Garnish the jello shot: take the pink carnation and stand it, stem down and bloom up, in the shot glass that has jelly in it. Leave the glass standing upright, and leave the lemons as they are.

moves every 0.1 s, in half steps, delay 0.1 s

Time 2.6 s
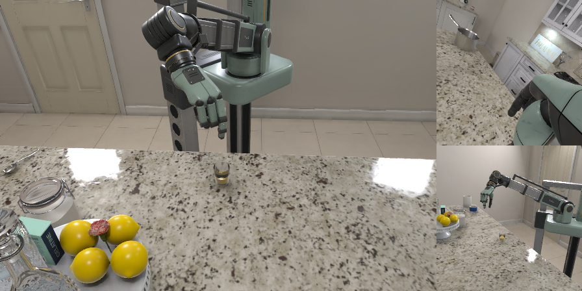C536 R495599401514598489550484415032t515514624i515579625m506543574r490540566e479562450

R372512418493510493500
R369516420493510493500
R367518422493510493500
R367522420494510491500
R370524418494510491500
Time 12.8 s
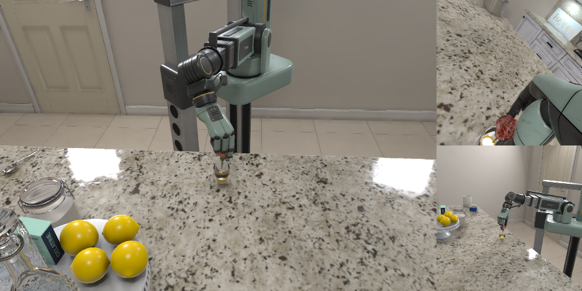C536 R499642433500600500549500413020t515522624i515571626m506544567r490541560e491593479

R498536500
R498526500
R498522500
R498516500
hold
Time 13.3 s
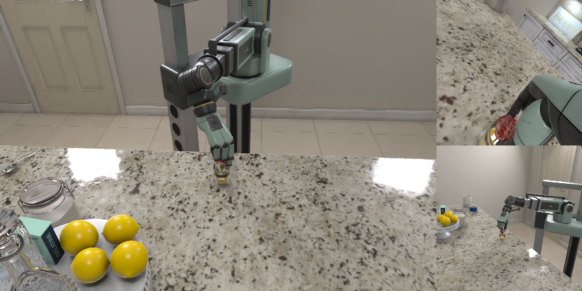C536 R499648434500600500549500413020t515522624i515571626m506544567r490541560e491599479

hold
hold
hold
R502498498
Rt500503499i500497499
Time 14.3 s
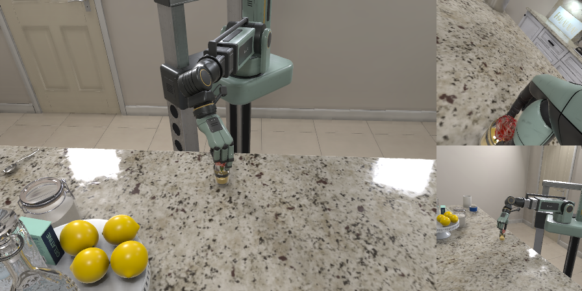C536 R498649434500600500549500413022t515521625i515572626m506544567r490541560e491600479

Rt500496500i500504500
Rt500493500i500507500m500500503r500500502
Ri500507500m500500505r500499504
Rm500500505r500499504
Rm500500504r500500503
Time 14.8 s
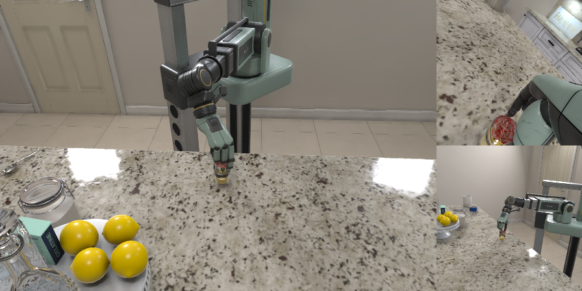C536 R498649434500600500549500413032t515514625i515579626m506543571r490540563e491600479

Rr500500502
R500492498
R502476498
R502450500
R499416504
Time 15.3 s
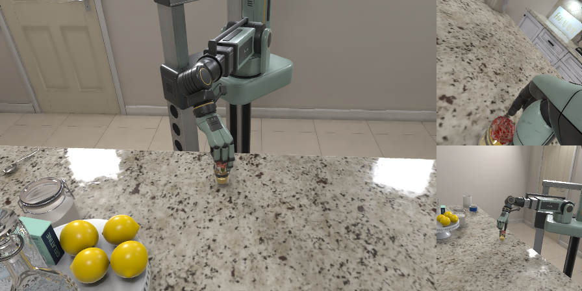C536 R498647433500600500549500413033t515513624i515580626m506543574r490540566e491599479

R493390513
R484372527
R477372542
R473384550
R475404550
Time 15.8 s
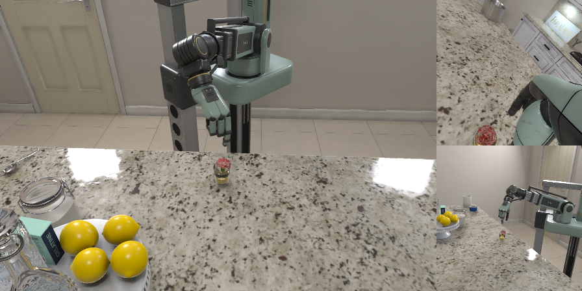C536 R496626438500600499549500413034t515513624i515580626m506543574r490540566e489584482

R479426541
R484450529
R490470516
hold
hold
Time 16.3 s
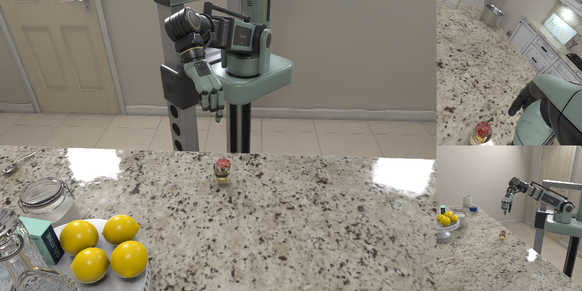C536 R492614444500600499549500413034t515513624i515580626m506543574r490540566e486573488

hold
hold
hold
hold
hold
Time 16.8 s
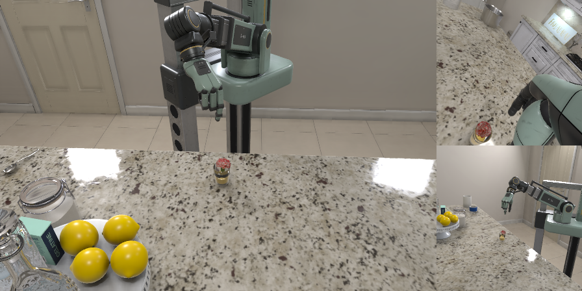C536 R492614445500600500549500413034t515513624i515580626m506543574r490540566e486572488

hold
hold
hold
hold
hold
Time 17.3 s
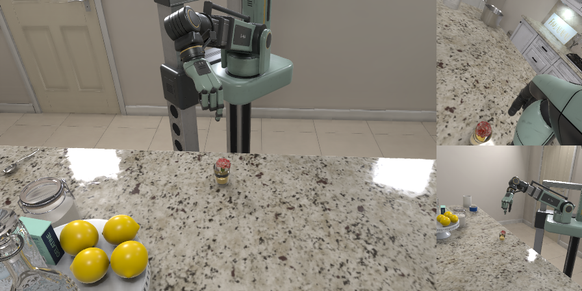C536 R492614445500600500549500413034t515513624i515580626m506543574r490540566e486572488

hold
hold
hold
hold
hold
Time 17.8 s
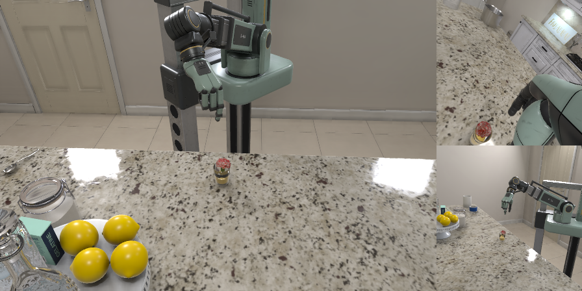C536 R492614445500600500549500413034t515513624i515580626m506543574r490540566e486572488

done
